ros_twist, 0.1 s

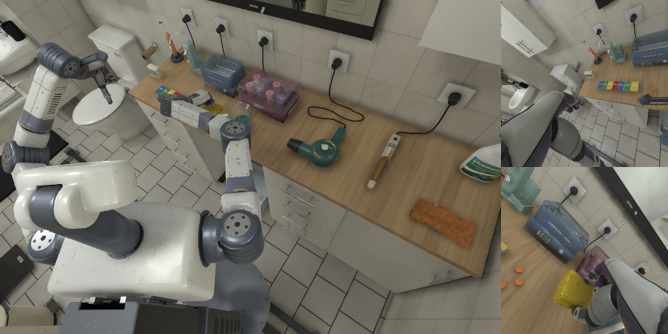R 718 -35 951, 17 -28 -94, 79 -53 30, 25, tips 15 19 125, 15 74 126, 7 44 67, -10 41 60, -21 40 54. L 615 254 1189, 0 0 -100, -98 -21 0, 96, tips 15 12 123, 21 -106 124, 4 -106 125, -13 -107 122, -28 -104 102. Base. Camera -94 -319 1756, 52 11 -85, -1 -99 -13

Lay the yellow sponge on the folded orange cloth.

right_twist: {linear: {x: 0.004, y: 0.012, z: 0.039}, angular: {x: -0.06, y: -0.12, z: 0.00}}
right_gripper: {position: 0.010}
right_thumb: {thumb_x: 0.000, thumb_y: 0.000, thumb_z: 0.000}
right_index: {index_x: 0.000, index_y: 0.000, index_z: 0.000}
right_middle: {middle_x: 0.000, middle_y: 0.000, middle_z: 0.000}
right_ring: {ring_x: 0.000, ring_y: 0.000, ring_z: 0.000}
right_little: {little_x: 0.000, little_y: 0.000, little_z: 0.000}
left_twist: {linear: {x: 0.000, y: 0.000, z: 0.000}, angular: {x: 0.00, y: 0.00, z: 0.00}}
left_gripper: {position: 0.096}
left_thumb: {thumb_x: 0.000, thumb_y: 0.000, thumb_z: 0.000}
left_index: {index_x: 0.000, index_y: 0.000, index_z: 0.000}
left_middle: {middle_x: 0.000, middle_y: 0.000, middle_z: 0.000}
left_ring: {ring_x: 0.000, ring_y: 0.000, ring_z: 0.000}
left_little: {little_x: 0.000, little_y: 0.000, little_z: 0.000}
cmd_vel: {linear: {x: 0.000, y: 0.000}, angular: {z: 0.00}}
